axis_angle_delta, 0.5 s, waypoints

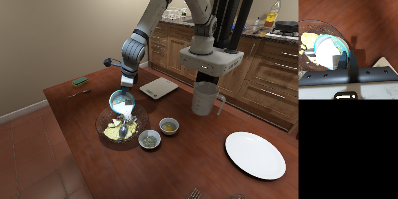R 705 9 150, 11 -36 -93, -61 -76 22, 7. Camera 964 516 532, -50 -61 -62, -76 65 -3

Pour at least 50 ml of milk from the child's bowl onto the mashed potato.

position: 0.3 1.3 1.1; rotation: -0.99 0.16 0.00 11.4; gripper: 0.0
